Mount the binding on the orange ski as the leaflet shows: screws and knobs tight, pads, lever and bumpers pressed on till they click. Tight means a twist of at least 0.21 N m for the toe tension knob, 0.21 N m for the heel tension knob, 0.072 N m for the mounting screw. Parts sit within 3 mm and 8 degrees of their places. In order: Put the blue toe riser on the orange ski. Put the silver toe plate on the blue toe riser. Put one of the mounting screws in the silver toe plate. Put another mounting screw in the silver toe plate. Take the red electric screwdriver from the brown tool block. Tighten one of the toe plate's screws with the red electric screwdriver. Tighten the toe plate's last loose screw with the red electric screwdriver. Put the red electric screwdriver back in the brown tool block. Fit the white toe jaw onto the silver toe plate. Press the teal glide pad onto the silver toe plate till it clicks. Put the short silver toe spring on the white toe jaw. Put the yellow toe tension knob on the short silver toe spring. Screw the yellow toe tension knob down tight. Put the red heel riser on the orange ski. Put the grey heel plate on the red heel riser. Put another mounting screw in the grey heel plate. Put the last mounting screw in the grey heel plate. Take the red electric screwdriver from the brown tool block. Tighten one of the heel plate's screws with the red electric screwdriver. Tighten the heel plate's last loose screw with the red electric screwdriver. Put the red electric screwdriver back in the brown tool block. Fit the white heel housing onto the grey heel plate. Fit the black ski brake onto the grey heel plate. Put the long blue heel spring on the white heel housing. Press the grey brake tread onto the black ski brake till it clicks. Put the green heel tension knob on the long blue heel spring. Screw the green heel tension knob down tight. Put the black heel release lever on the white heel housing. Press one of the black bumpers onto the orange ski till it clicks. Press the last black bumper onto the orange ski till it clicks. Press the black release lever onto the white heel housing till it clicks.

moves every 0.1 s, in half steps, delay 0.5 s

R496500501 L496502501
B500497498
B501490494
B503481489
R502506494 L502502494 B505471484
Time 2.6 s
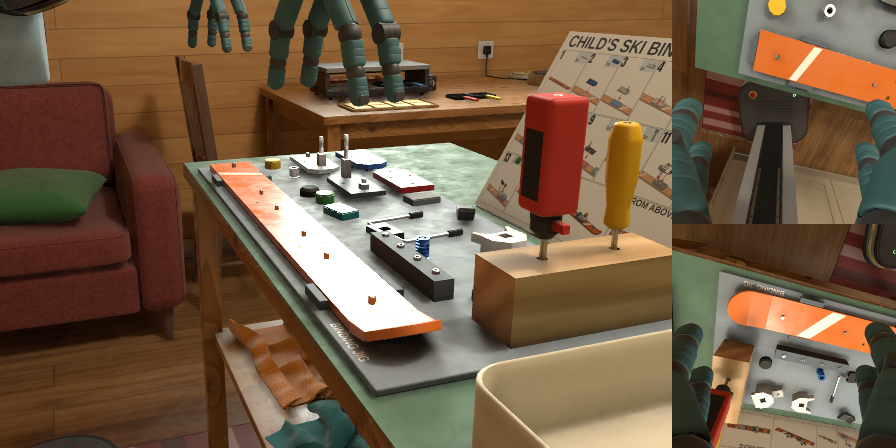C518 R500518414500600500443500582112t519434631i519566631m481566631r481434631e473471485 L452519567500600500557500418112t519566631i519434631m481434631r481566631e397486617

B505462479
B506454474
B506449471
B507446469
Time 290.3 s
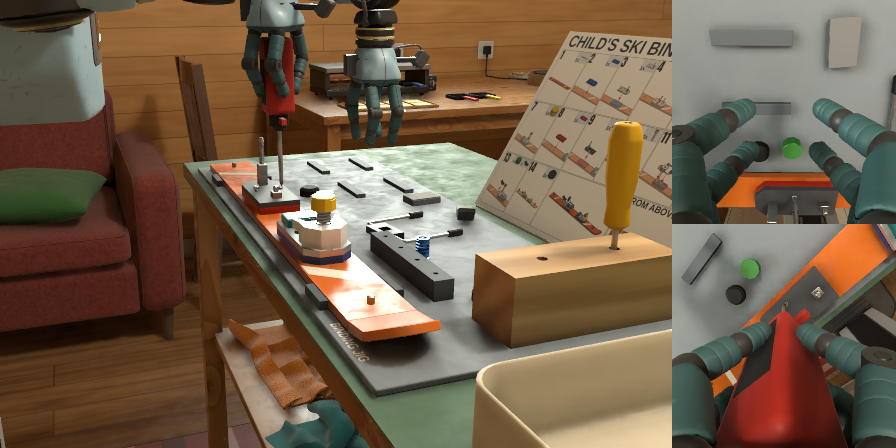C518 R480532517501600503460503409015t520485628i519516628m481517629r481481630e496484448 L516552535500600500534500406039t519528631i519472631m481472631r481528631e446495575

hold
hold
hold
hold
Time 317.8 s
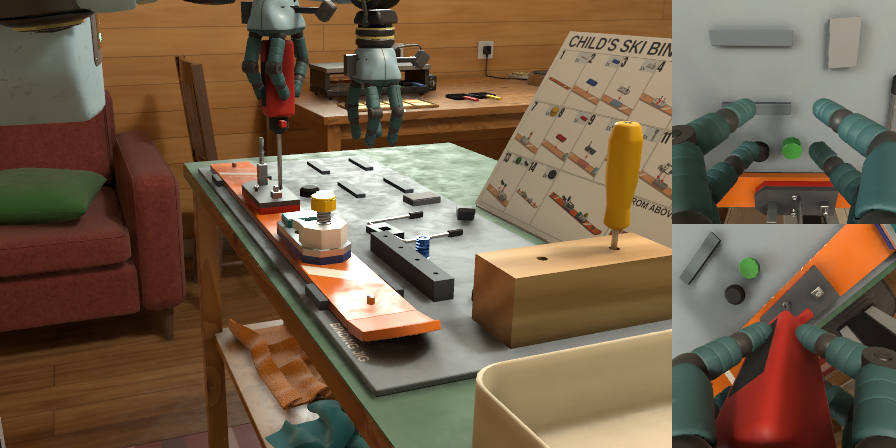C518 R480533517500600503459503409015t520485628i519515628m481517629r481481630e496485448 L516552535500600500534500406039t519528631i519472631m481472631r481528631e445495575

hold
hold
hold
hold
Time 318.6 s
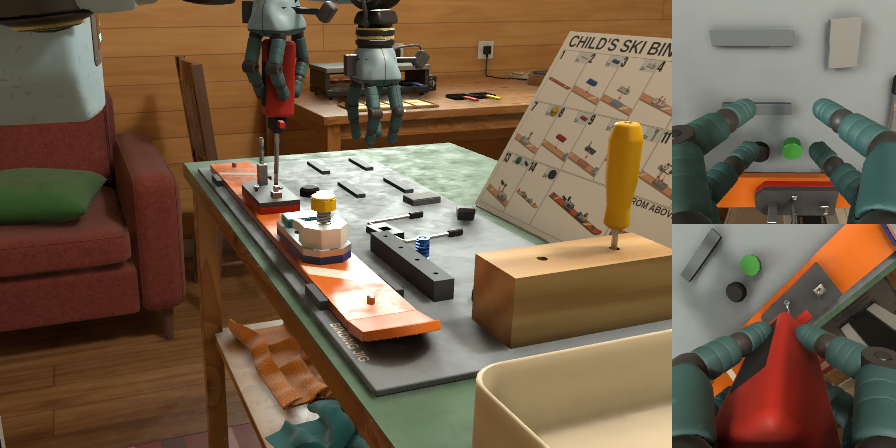C518 R480533517499600505459504409015t521484629i519515628m481517629r481481630e497485447 L516552535500600500534500406039t519528631i519472631m481472631r481528631e446495575

hold
hold
hold
Ri500464476m500461474
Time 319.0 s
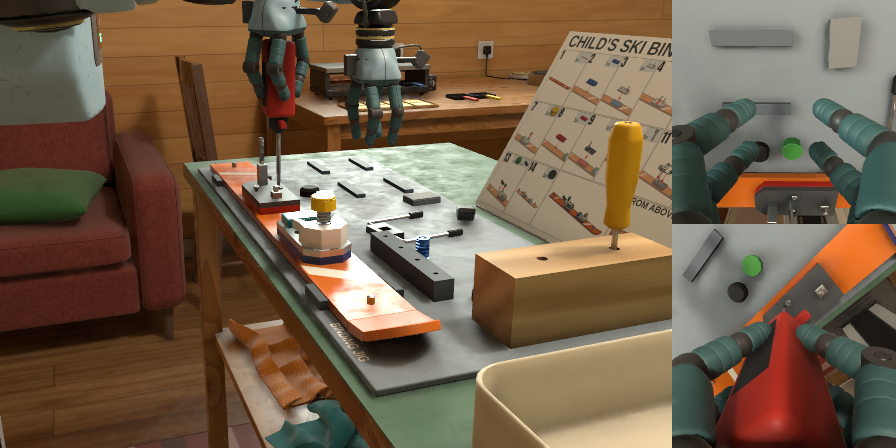C518 R480533517499600505459505409015t521484628i519516628m481517629r481481630e497485447 L516552535500600500534500406039t519528631i519472631m481472631r481528631e446495575

hold
hold
hold
hold
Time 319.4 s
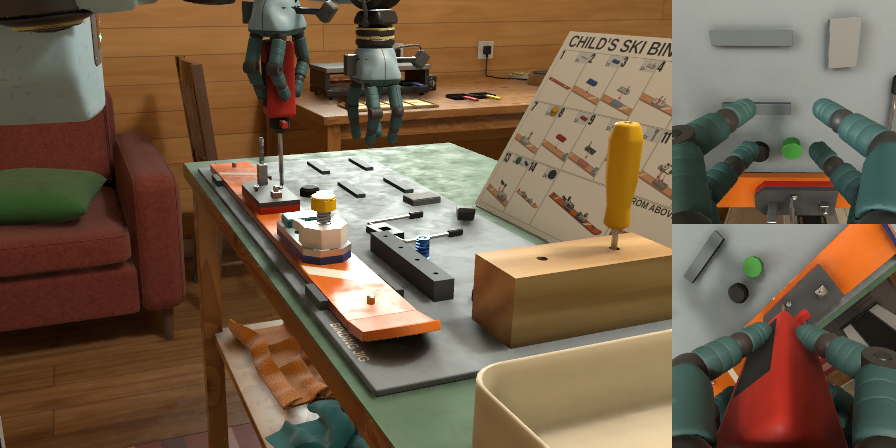C518 R480533517500600505459505409015t520485628i519516628m481517629r481481630e497485447 L516552535500600500534500406039t519528631i519472631m481472631r481528631e446495575

hold
hold
hold
hold
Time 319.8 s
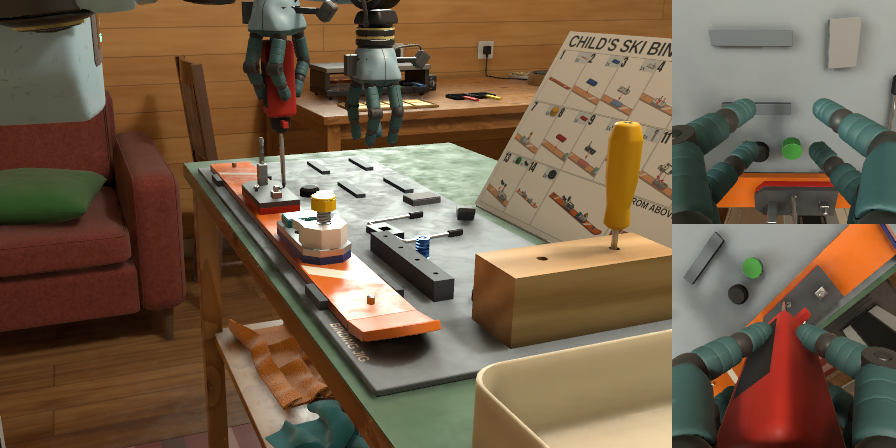C518 R480533517500600505459505409015t520485628i519516628m481517629r481481630e497485447 L516552535500600500534500406039t519528631i519472631m481472631r481528631e446495575

hold
hold
R500508506501490502500
R500504506501482502500
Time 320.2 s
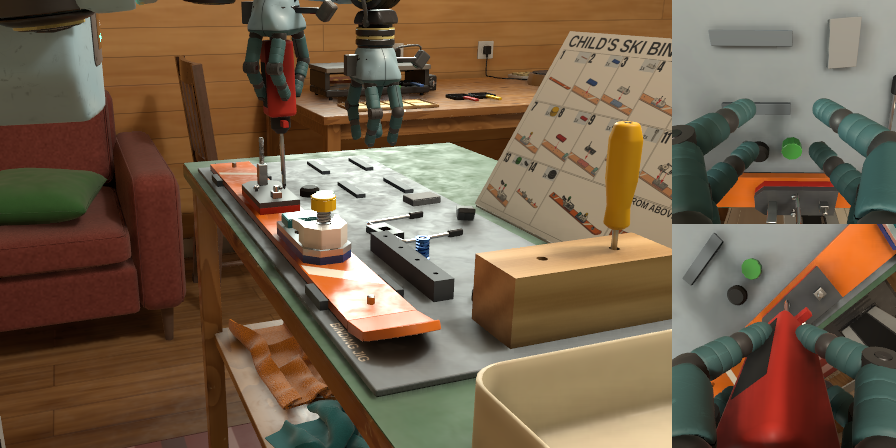C518 R480533517501600504459504409015t520485628i519515628m481517629r481481630e497485447 L516552535500600500534500406039t519528631i519472631m481472631r481528631e446495575

R500500506501482502500
R500500508504488501500
hold
R500500506504500499500i500465478
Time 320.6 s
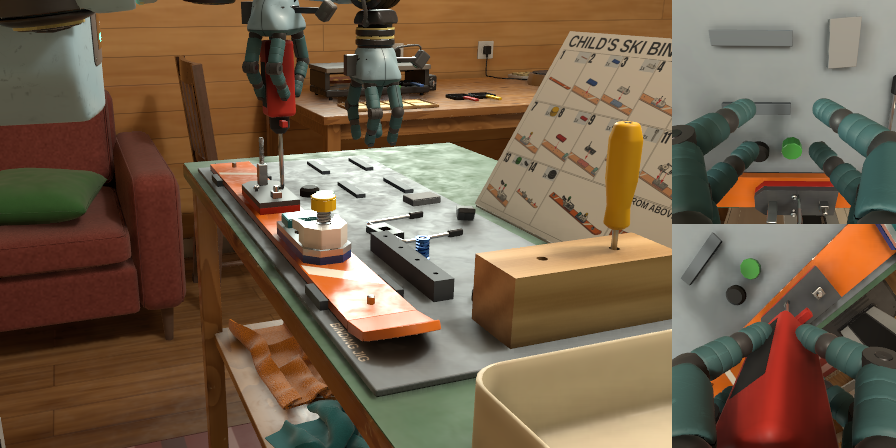C518 R480533517500600503460503408015t520485628i519515628m481517629r481481630e497485448 L516552535500600500534500406039t519528631i519472631m481472631r481528631e445495575

R498506506504510499500
R500510506502518501500
R500512506502516501500
hold
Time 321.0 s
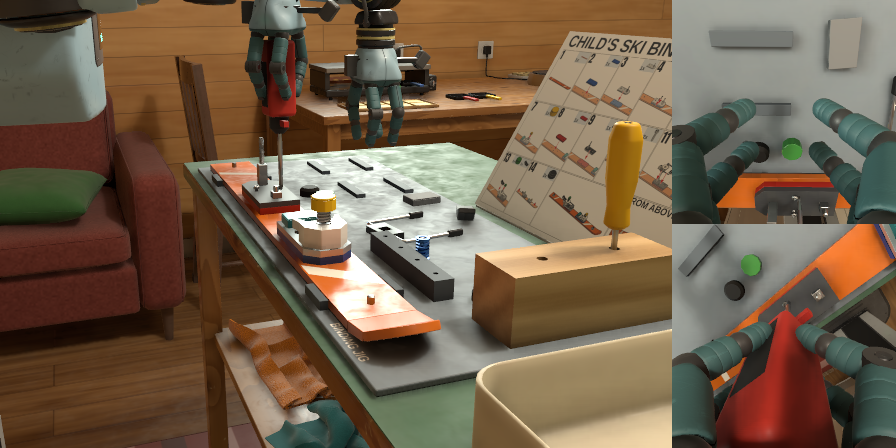C518 R480533517499600503467503406015t520485628i519515628m481517629r481481630e496485448 L516553535500600500534500406039t519528631i519472631m481472631r481528631e445495575

hold
hold
hold
hold
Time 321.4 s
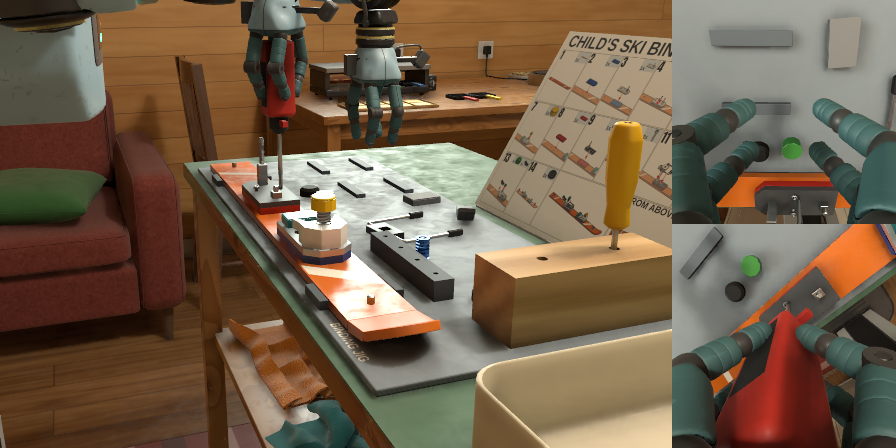C518 R480533517499600503463503407015t520485628i519515628m481517629r481481630e497485447 L516552535500600500534500406039t519528631i519472631m481472631r481528631e445495575

R502510507502502499500
hold
hold
hold
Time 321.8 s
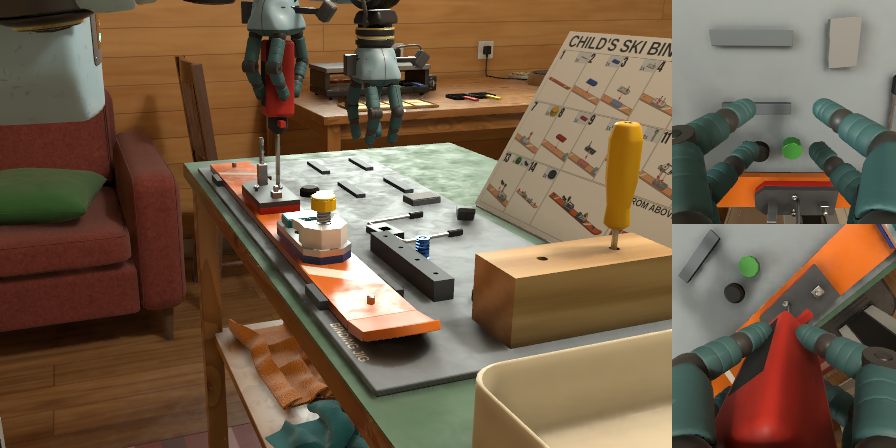C518 R480533517499600503460503408015t521484628i519515628m481517629r481481630e497485448 L516552535500600500534500406039t519528631i519472631m481472631r481528631e445495575

hold
hold
hold
hold
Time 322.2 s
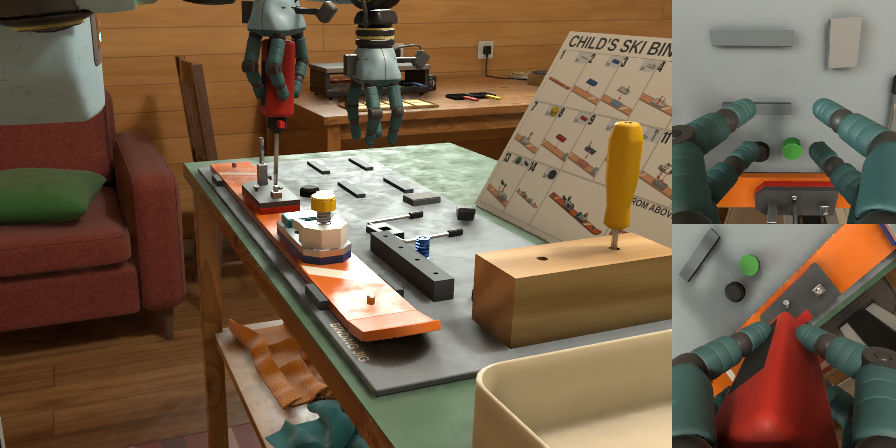C518 R480533517498600504459503409015t521484629i519515628m481517629r481481630e497485447 L516552535500600500534500406039t519528631i519472631m481472631r481528631e446495575

hold
hold
hold
R499512504
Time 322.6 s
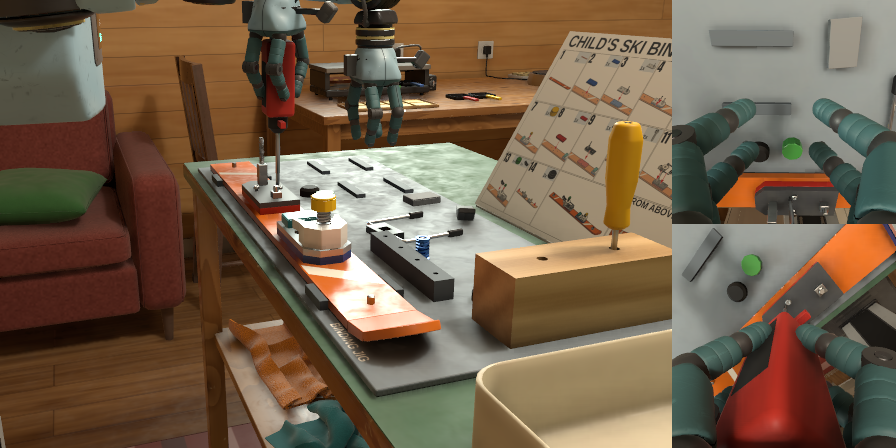C518 R480533517499600505459504409015t521484628i519516628m481517629r481481630e497485447 L516552535500600500534500406039t519528631i519472631m481472631r481528631e446495575

hold
hold
hold
hold
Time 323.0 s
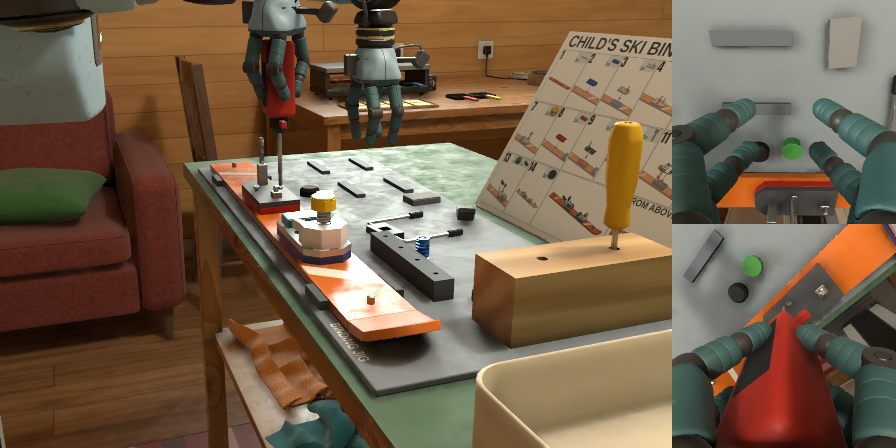C518 R480533517499600505459505409015t521485628i519516628m481517629r481481630e497485447 L516552535500600500534500406039t519528631i519472631m481472631r481528631e446495575

hold
hold
hold
hold
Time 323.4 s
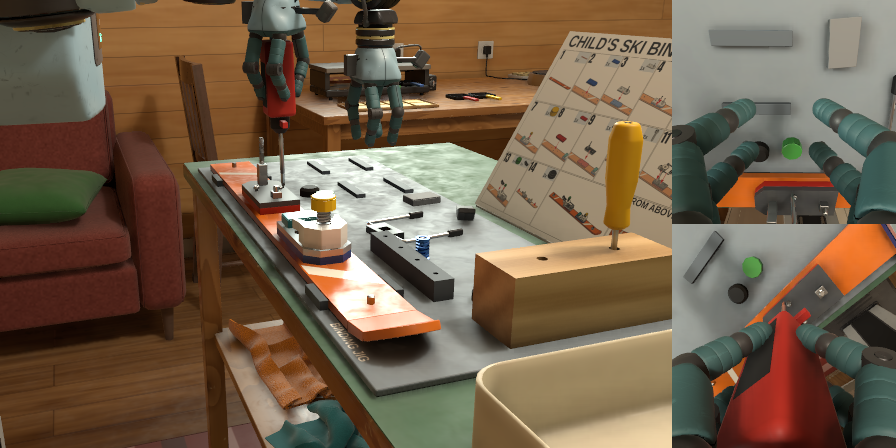C518 R480533517500600505459505409015t521485628i519516628m481517629r481481630e497485447 L516552535500600500534500406039t519528631i519472631m481472631r481528631e446495575

R500514506
hold
hold
hold
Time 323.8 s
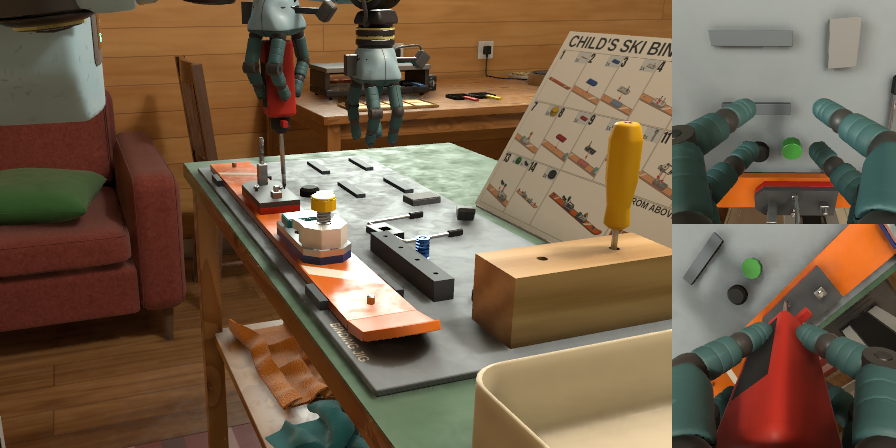C518 R480533517500600504459504409015t521485628i519516628m481517629r481481630e497485447 L516552535500600500534500406039t519528631i519472631m481472631r481528631e446495575

hold
hold
R501508509504490501500
R502504507502482501500
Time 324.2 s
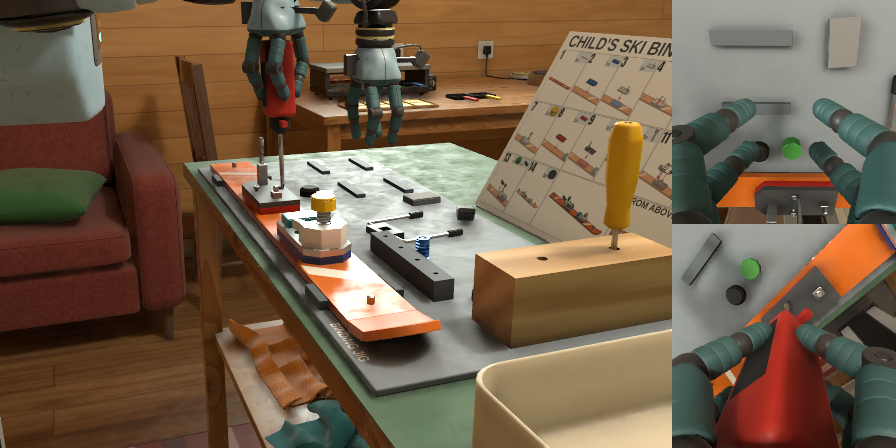C518 R480533517500600503459503409015t521485628i519516628m481517629r481481630e497485448 L516552535500600500534500406039t519528631i519472631m481472631r481528631e445495575

R502500507502482499500
hold
hold
hold
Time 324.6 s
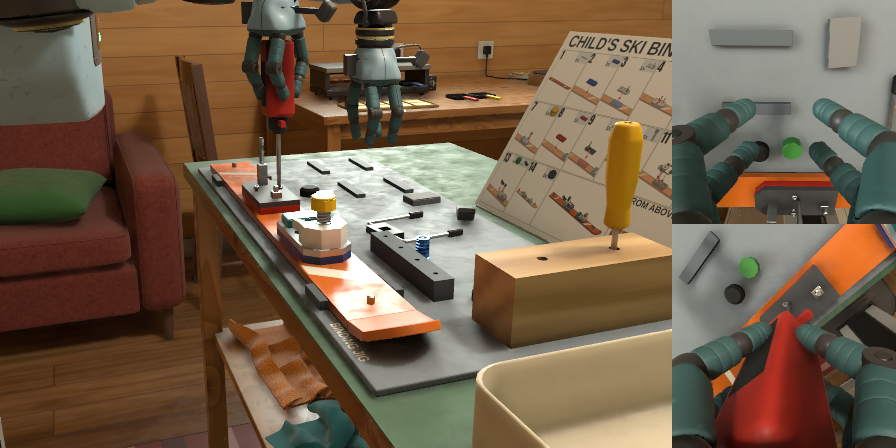C518 R480533517499600503459503409015t521485628i519515628m481517629r481481630e496485448 L516552535500600500534500406039t519528631i519472631m481472631r481528631e445495575

R501506504502508499500
R503510505501518498500
R503512505501518498500
hold
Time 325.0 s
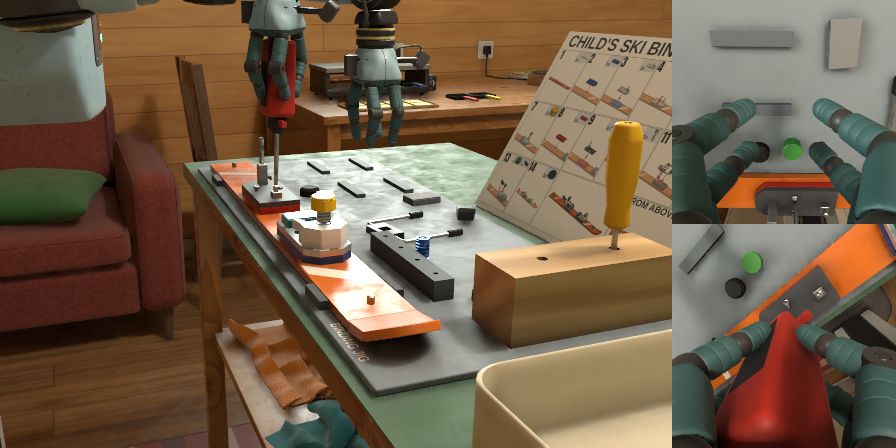C518 R480533517498600504467503406015t521484629i519515628m481517629r481481630e497485447 L516553535500600500534500406039t519528631i519472631m481472631r481528631e445495575

hold
Rt498524487m500462476
hold
hold
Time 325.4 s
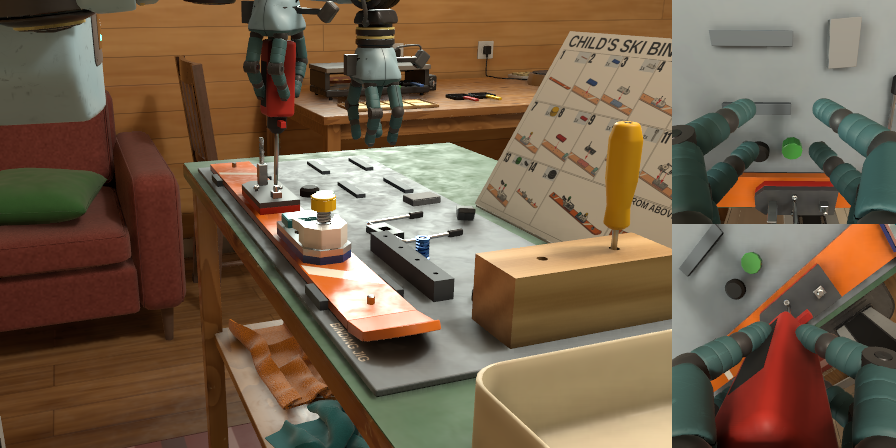C518 R480533517498600504463503407015t521484629i519515628m481517629r481481630e497485447 L516552535500600500534500406039t519528631i519472631m481472631r481528631e445495575

hold
hold
hold
hold
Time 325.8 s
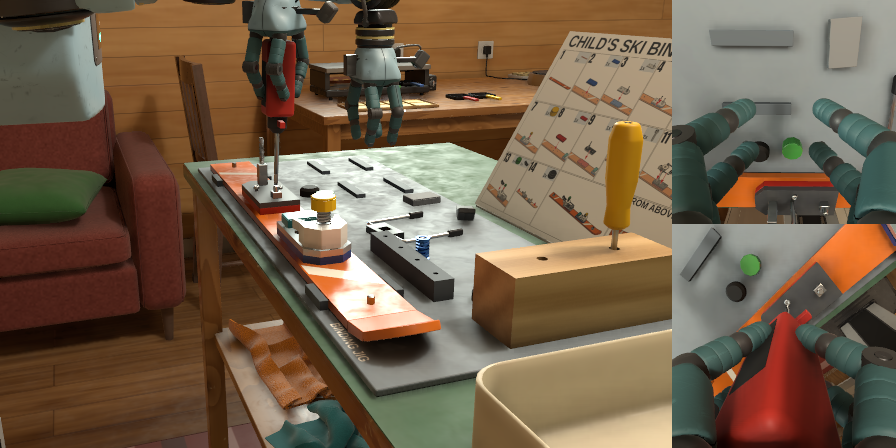C518 R480533517498600505459504409015t521484628i519516628m481517629r481481630e497485447 L516552535500600500534500406039t519528631i519472631m481472631r481528631e446495575

hold
R499508504498490499500
R499504504498482499500
R499504504498482499500
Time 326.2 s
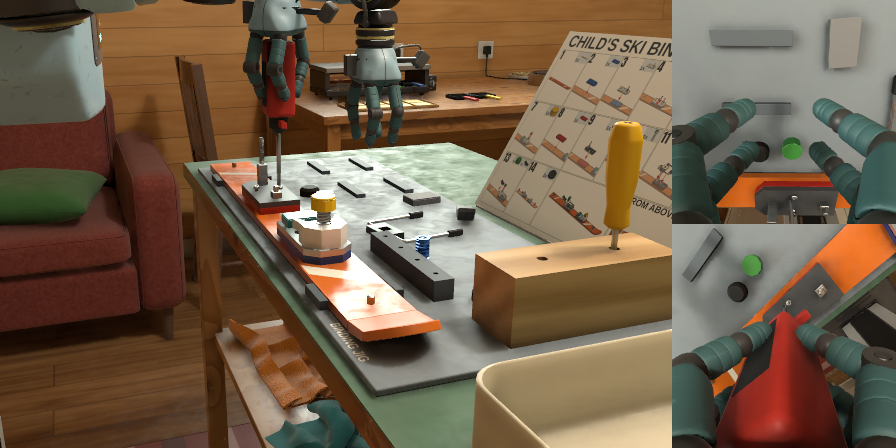C518 R480533517499600505459504409015t521485628i519516628m481517629r481481630e497485447 L516552535500600500534500406039t519528631i519472631m481472631r481528631e446495575

R498502506m500461474
R498494506498500499500
R497484503498508499500
R497474503500512500500
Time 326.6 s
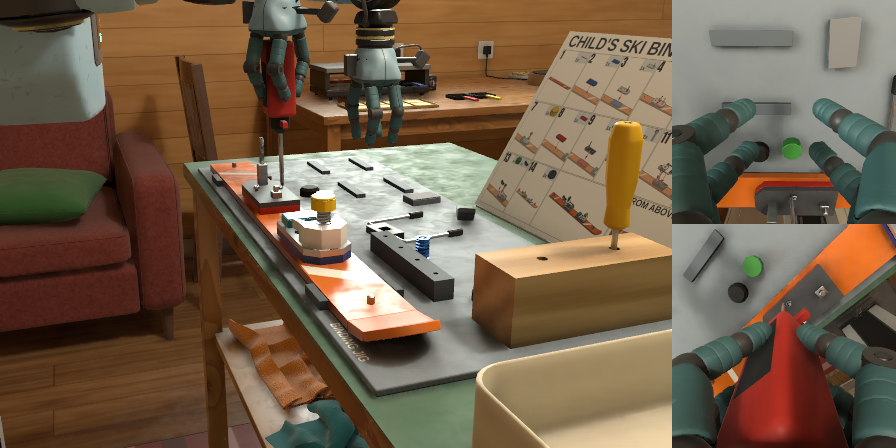C518 R480533517499600505461505408015t521485628i519516628m481517630r481481630e497485447 L516552535500600500534500406039t519528631i519472631m481472631r481528631e446495575

R497468503499514502500
R499476504
R499486504
hold
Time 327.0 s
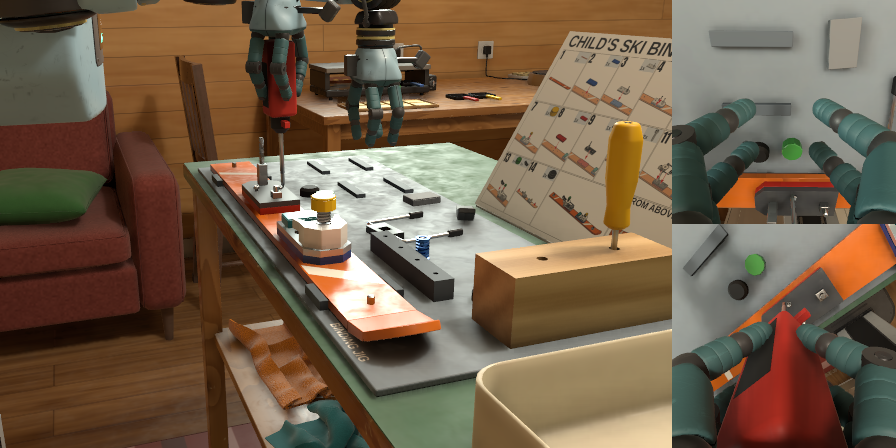C518 R481533517500600505465504406015t521485628i519516629m481517630r481481630e497485447 L516553535500600500534500406039t519528631i519472631m481472631r481528631e445495575

hold
hold
R497504503
R495510503
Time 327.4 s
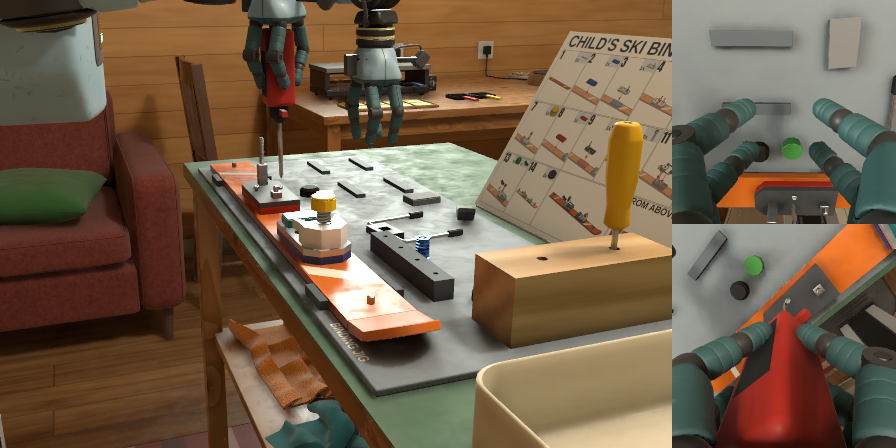C518 R480529517499600505460504408015t521485628i519516629m481517630r481481630e496483447 L516552535500600500534500406039t519528631i519472631m481472631r481528631e445495575

R495514503
R497514503
R499514504
R499514504
R499514504501500498500
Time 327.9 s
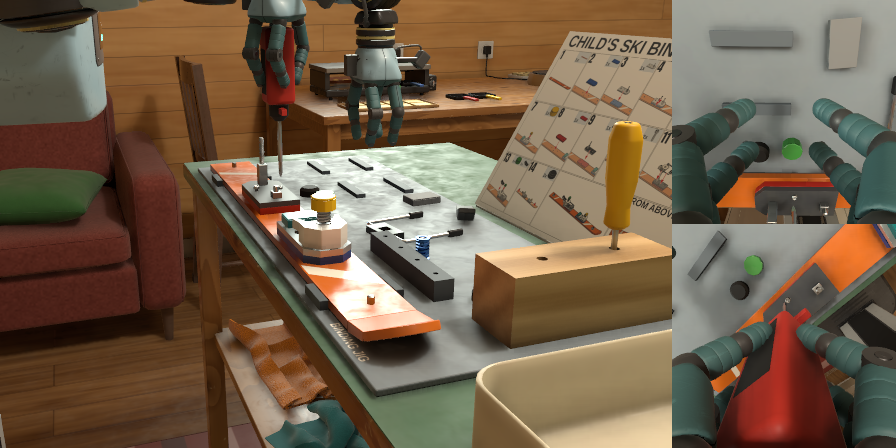C518 R480529517499600504460504409015t521485628i519516629m481517630r481481630e496483447 L516552535500600500534500406039t519528631i519472631m481472631r481528631e445495575

R498514506
R498514506
R498516506
hold
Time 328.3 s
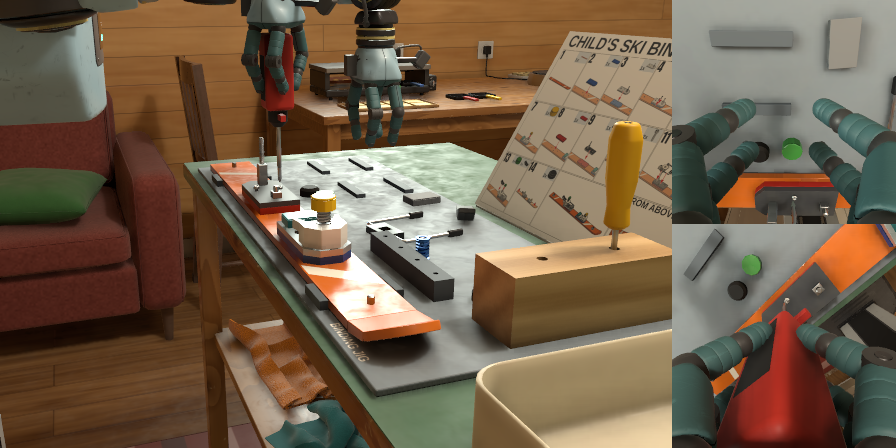C518 R480531517499600505460504409015t521485628i519516629m481517630r481481630e497484447 L516553535500600500534500406039t519528631i519472631m481472631r481528631e445495575

R501516504
hold
Rt498523488i500464476r500541473
R500516506
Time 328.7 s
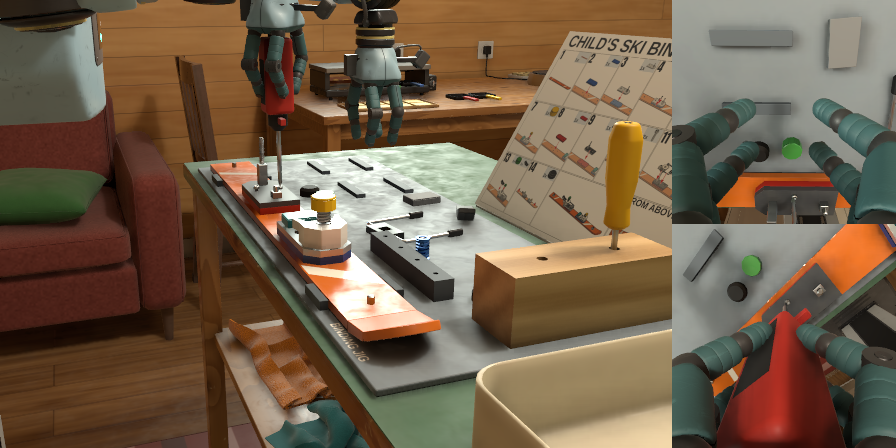C518 R480532517500600505460505409015t521485628i519516628m481517630r481481630e497485447 L516552535500600500534500406039t519528631i519472631m481472631r481528631e445495575

hold
hold
R498516506499500502500
hold
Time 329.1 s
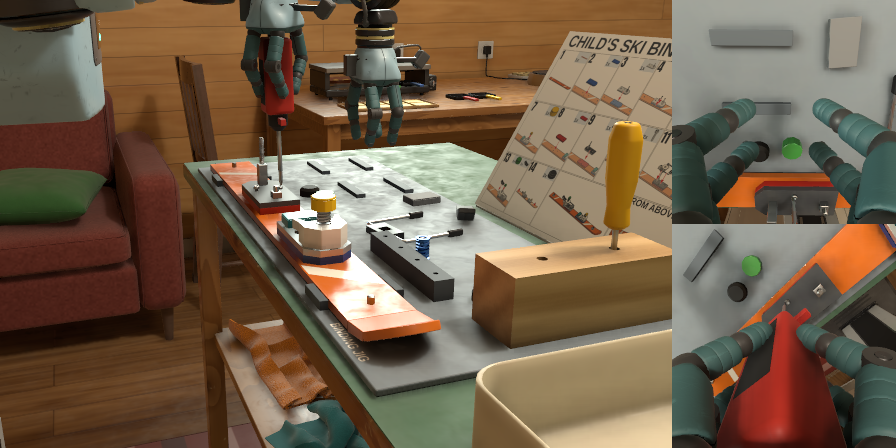C518 R480532517500600505460505409015t521485628i519516628m481517630r481481630e497485447 L516552535500600500534500406039t519528631i519472631m481472631r481528631e446495575

hold
hold
hold
hold
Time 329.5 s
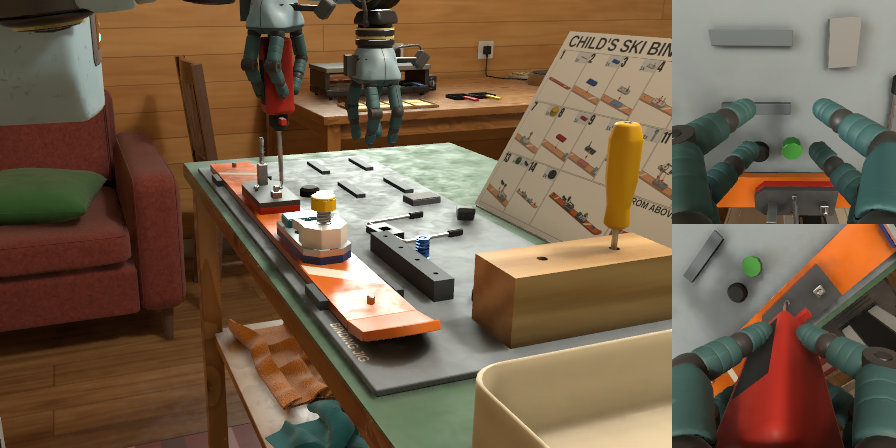C518 R480532517500600505460505409015t521485628i519516628m481517629r481481630e497485447 L516552535500600500534500406039t519528631i519472631m481472631r481528631e446495575

hold
hold
hold
R500518506
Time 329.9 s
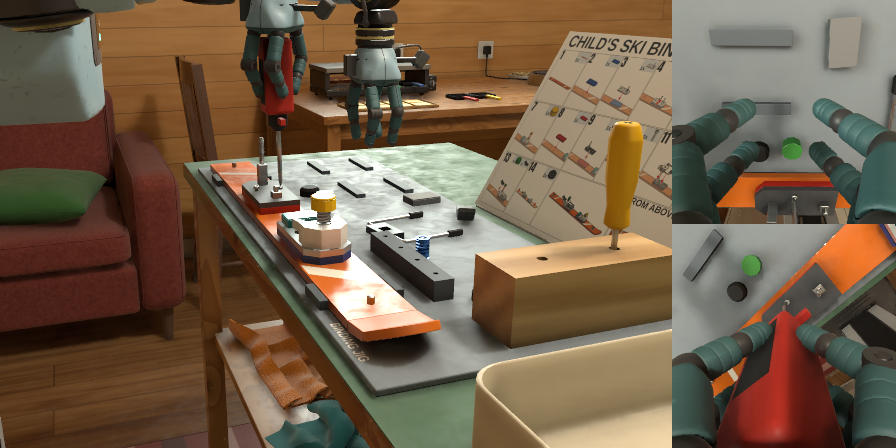C518 R480532517500600505460505409015t521485628i519516628m481517629r481481630e497485447 L516552535500600500534500406039t519528631i519472631m481472631r481528631e446495575

hold
hold
hold
hold
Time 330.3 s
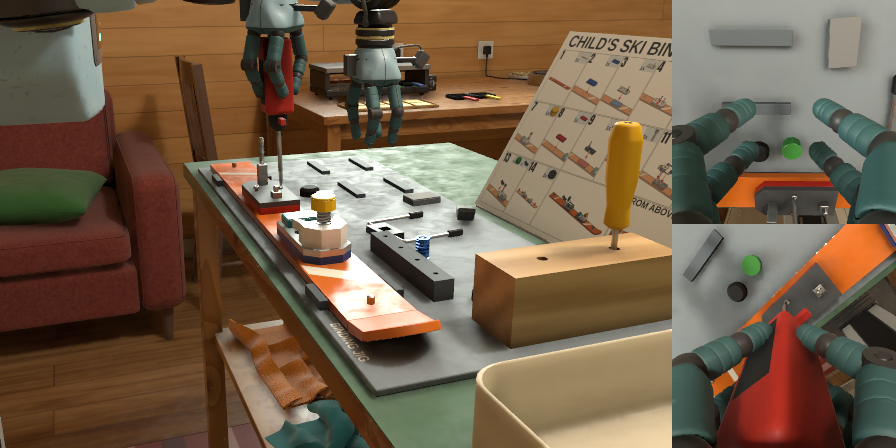C518 R480532517500600505460505409015t521485628i519516628m481517629r481481630e497485447 L516552535500600500534500406039t519528631i519472631m481472631r481528631e446495575

hold
hold
hold
hold
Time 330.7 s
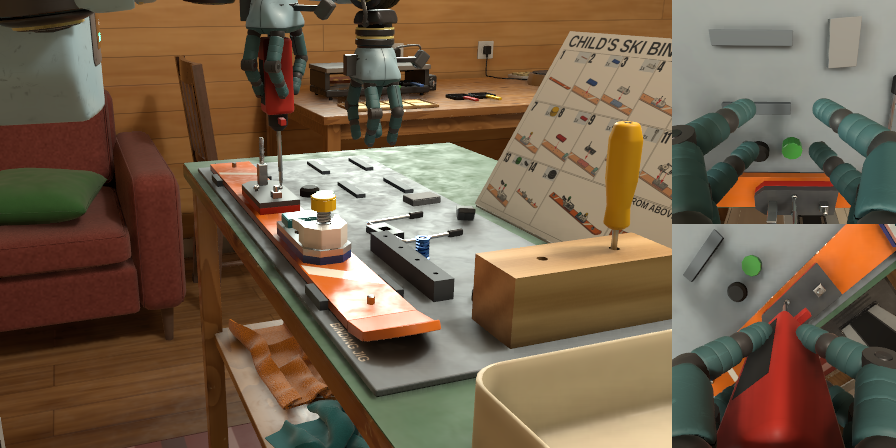C518 R480532517500600505460505409015t521485628i519516628m481517629r481481630e497485447 L516552535500600500534500406039t519528631i519472631m481472631r481528631e446495575

hold
hold
hold
hold
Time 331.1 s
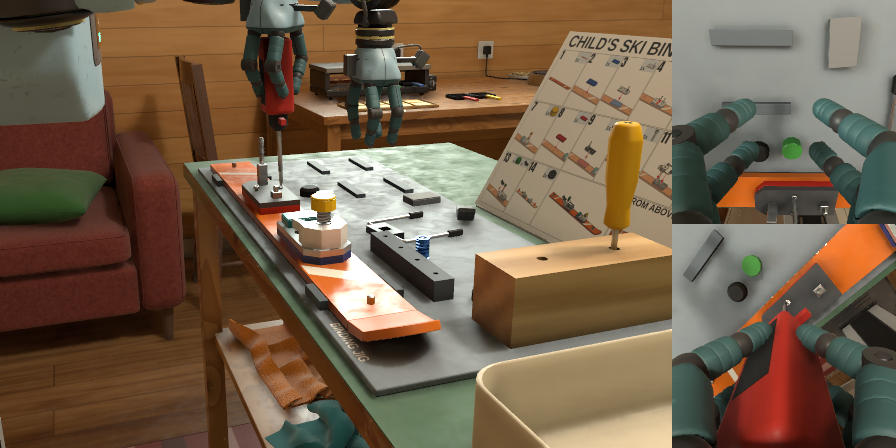C518 R480532517500600505460505409015t521485628i519516628m481517629r481481630e497485447 L516552535500600500534500406039t519528631i519472631m481472631r481528631e446495575

hold
hold
R500520506
hold
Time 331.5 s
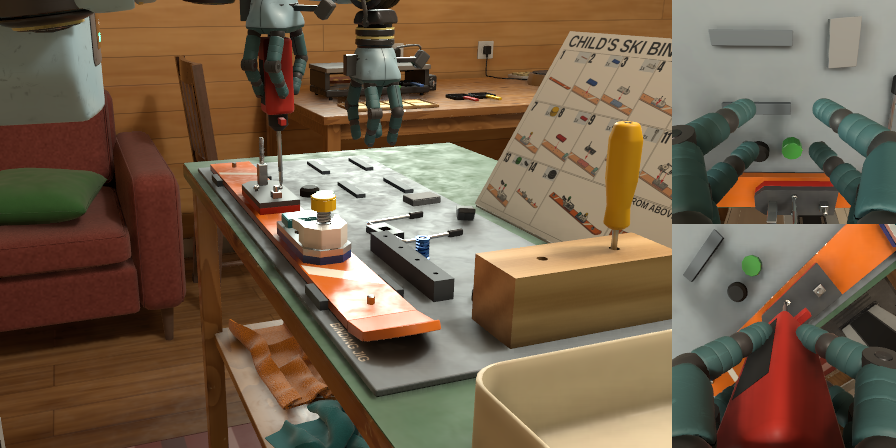C518 R480532517500600505460505409015t521485628i519516628m481517629r481481630e497485447 L516552535500600500534500406039t519528631i519472631m481472631r481528631e446495575

hold
hold
hold
hold
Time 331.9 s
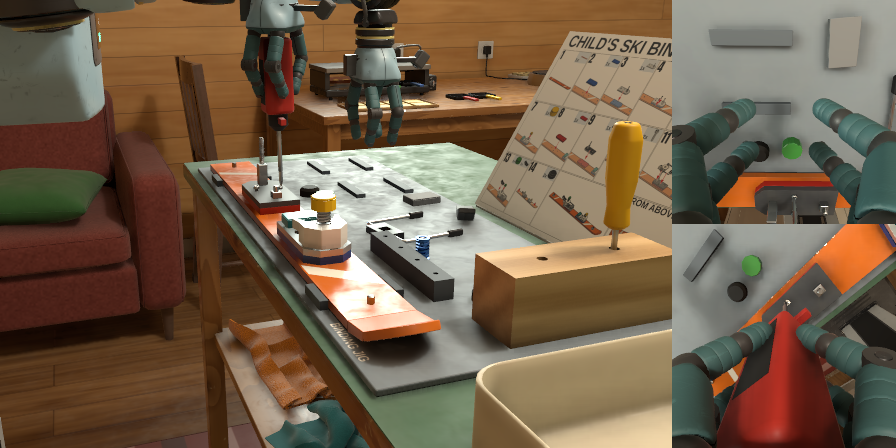C518 R480532517500600505460505409015t521485628i519516628m481517629r481481630e497485447 L516552535500600500534500406039t519528631i519472631m481472631r481528631e446495575

hold
hold
hold
hold
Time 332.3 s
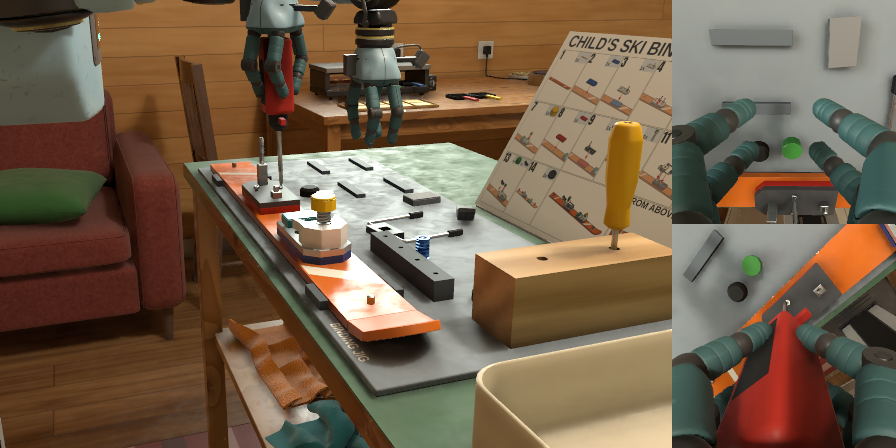C518 R480532517500600505460505409015t521485628i519516628m481517629r481481630e497485447 L516552535500600500534500406039t519528631i519472631m481472631r481528631e446495575

hold
hold
hold
hold
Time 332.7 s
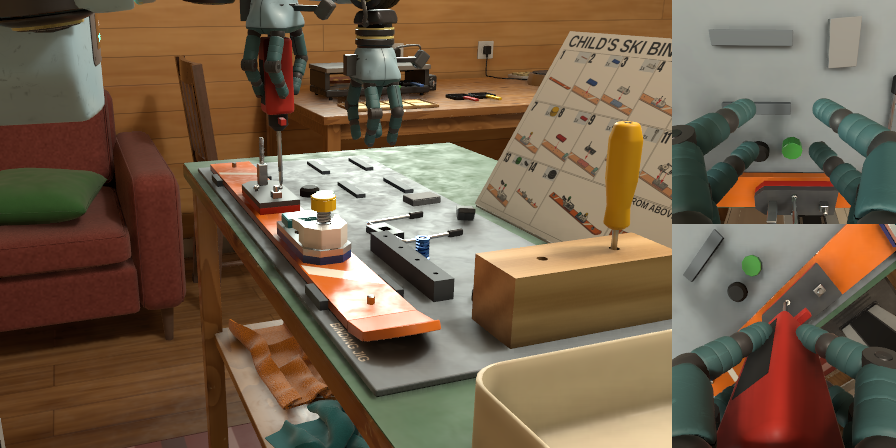C518 R480532517500600505460505409015t521485628i519516628m481517629r481481630e497485447 L516552535500600500534500406039t519528631i519472631m481472631r481528631e446495575

hold
R500522506
hold
hold
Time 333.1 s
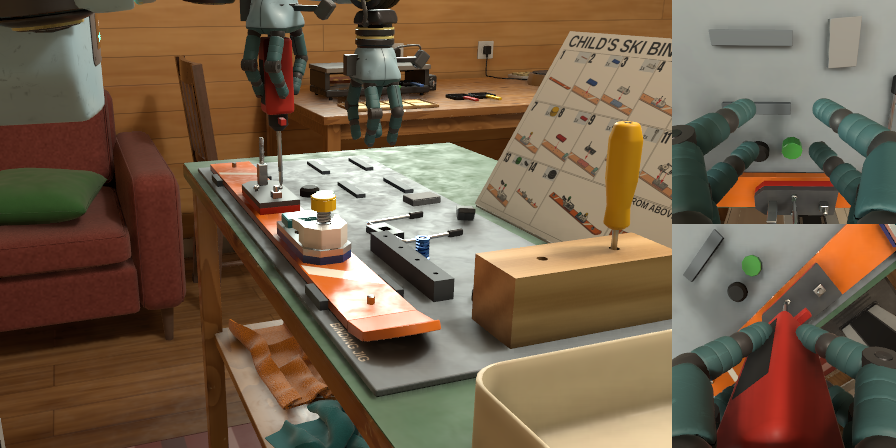C518 R480532517500600505460505409015t521485628i519516628m481517629r481481630e497485447 L516552535500600500534500406039t519528631i519472631m481472631r481528631e446495575

hold
hold
hold
hold
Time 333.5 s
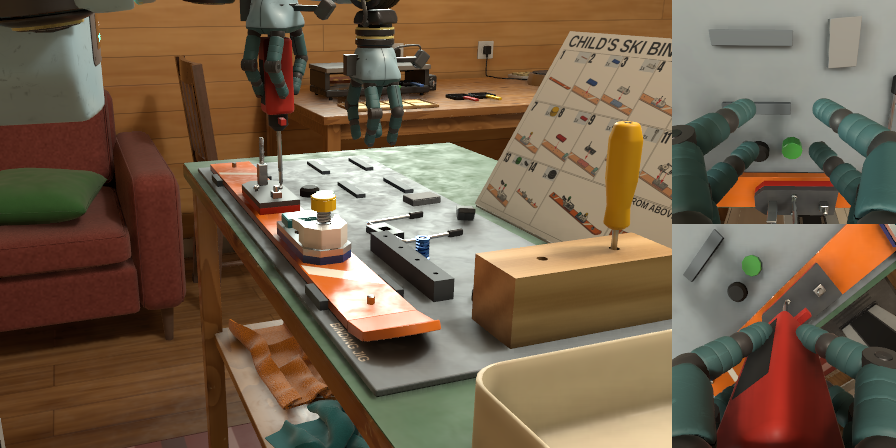C518 R480532517500600505460505409015t521485628i519516628m481517629r481481630e497485447 L516552535500600500534500406039t519528631i519472631m481472631r481528631e446495575

hold
hold
hold
hold
